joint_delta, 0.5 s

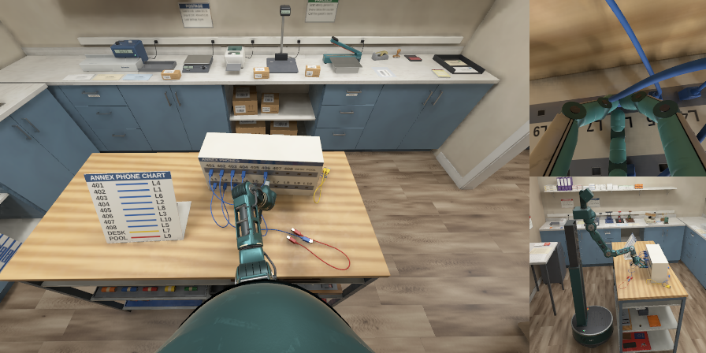R joints -9 22 78 -35 -88 -26, 634 -4 75, 75 -8 -65, 48 74 46, 7, tips 0 -8 153, 10 6 152, -14 8 152. Torso joints 816. Base. Head 0 50. Camera 103 1 807, 64 0 -76, 0 -100 0

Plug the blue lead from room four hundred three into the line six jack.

R504519468498517511493t500499498i486492492m500500500 B500500500
